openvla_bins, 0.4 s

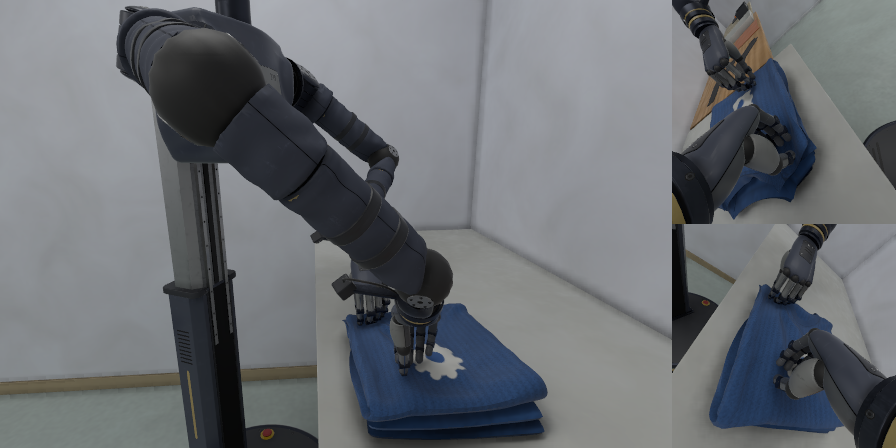R 112 229 585, 2 97 24, 15 -24 96, 13, tips 15 32 124, 21 60 126, 4 61 125, -13 61 121, -28 64 109. L 57 209 793, 2 98 22, -15 -21 97, 15, tips 15 -32 124, 21 -62 125, 4 -62 125, -13 -62 122, -28 -65 109. Base. Camera 447, -2 -97 -23

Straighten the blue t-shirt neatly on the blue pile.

128 144 130 128 128 128 34 128 128 128 128 128 128 128 128 128 128 128 128 128 128 128 128 128 128 128 128 128 43 128 128 128 128 128 128 128 128 128 128 128 128 128 128 128 128 128 128
